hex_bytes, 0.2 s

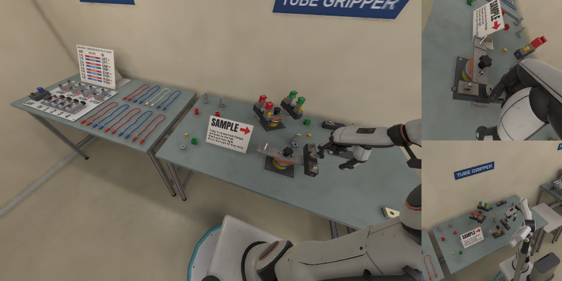R 500 491 320, 11 99 -2, -65 8 75, 34, tips 21 26 177, 24 101 177, 9 62 106, -14 57 94, -30 56 84. Base. Camera 643, 0 76 65, 100 0 0

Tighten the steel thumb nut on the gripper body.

7EE808807800800800BA58008008007E684880B8008008008008008008008008007FB803800
